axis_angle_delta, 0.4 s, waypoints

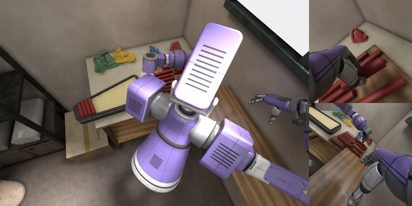R 331 -270 372, 0 0 -100, 47 88 0, 96, tips 15 -12 123, 21 106 124, 4 106 125, -13 107 122. L 603 246 100, 0 -1 -100, -64 -77 1, 10, tips 15 -29 124, 15 -65 125, 6 -45 63, -10 -43 55. Base. Camera -229 -63 1006, 41 30 -86, 60 -80 0

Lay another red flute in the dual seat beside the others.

right position: 0.0 0.0 0.1; rotation: -0.14 -0.18 -0.97 0.6
left position: -2.4 4.6 2.6; rotation: 0.18 -0.08 0.98 5.7; gripper: 0.0; thumb: 0.1 -0.9 -0.2; index: 0.1 0.9 -0.2; middle: 0.0 0.0 0.0; ring: 0.0 0.0 0.0
base: -0.1 0.0 0.0
